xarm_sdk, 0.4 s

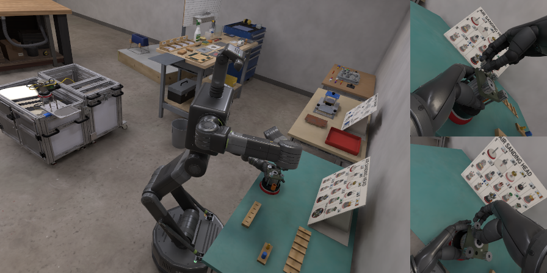R 413 49 956, 0 1 -100, 100 0 0, 16, tips 15 30 125, 25 61 125, 6 61 125, -10 43 56, -24 42 51. L 388 16 895, 33 -94 -9, -94 -33 2, 58, tips 2 -10 126, 28 -87 128, 2 -79 133, -13 -118 118, -30 -109 99. Base. Camera 105 -1127 1840, -9 82 -56, 97 21 14
right.set_servo_cartesian([412.6, 49.3, 956.1, 180.0, -0.4, 89.9])
right.set_gripper_position(146)
right.move_thumb(14.5, 29.8, 124.5)
right.move_index(24.8, 61.0, 125.4)
right.move_middle(6.3, 61.4, 125.4)
right.move_ring(-9.8, 42.8, 56.0)
right.move_little(-23.5, 42.0, 51.1)
left.set_servo_cartesian([387.6, 15.9, 895.2, 169.7, -84.8, -60.5])
left.set_gripper_position(514)
left.move_thumb(2.5, -9.9, 126.0)
left.move_index(28.3, -86.6, 128.2)
left.move_middle(2.3, -79.3, 132.6)
left.move_ring(-13.5, -117.9, 117.6)
left.move_little(-30.4, -108.9, 99.3)
base.move(0.0, 0.0, 0.0)

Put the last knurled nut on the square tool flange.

right.set_servo_cartesian([409.3, 50.6, 952.2, 180.2, -0.3, 89.7])
right.set_gripper_position(15)
right.move_thumb(16.6, 48.5, 118.8)
right.move_index(22.9, 52.9, 122.8)
right.move_middle(5.9, 53.0, 122.2)
right.move_ring(-9.8, 42.8, 55.8)
right.move_little(-22.3, 41.7, 51.8)
left.set_servo_cartesian([387.6, 15.6, 895.6, 178.7, -84.9, -69.3])
left.set_gripper_position(375)
left.move_thumb(3.4, -44.3, 123.1)
left.move_index(25.6, -65.6, 127.5)
left.move_middle(2.8, -65.7, 129.6)
left.move_ring(-13.5, -117.4, 118.0)
left.move_little(-31.1, -110.4, 98.2)
base.move(0.1, 0.1, 0.0)
